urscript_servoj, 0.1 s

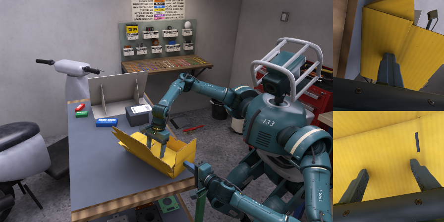R joints 109 33 -110 84 -76 74 -160, 555 -155 878, 16 9 -98, 48 -88 0, 75. L joints 57 50 -67 111 -48 20 -152, 471 15 916, 27 -96 -8, 4 -7 100, 0. Torso joints 253. Base. Camera 822 690 1596, -31 -82 -49, -94 35 1
servoj([1.9073, 0.5724, -1.9114, 1.4676, -1.3315, 1.2838, -2.7971]) # right
rq_move(80) # right
servoj([0.9901, 0.8675, -1.1687, 1.9426, -0.8312, 0.3454, -2.6533]) # left
rq_move(255) # left
set_torso([0.253])
set_base([0.000, 0.000, 0.0000])

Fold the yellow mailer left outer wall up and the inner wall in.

servoj([1.8966, 0.5738, -1.9163, 1.4655, -1.3346, 1.2761, -2.8010]) # right
servoj([1.0513, 0.8567, -1.2145, 1.9379, -0.8550, 0.3301, -2.5960]) # left
rq_move(199) # left
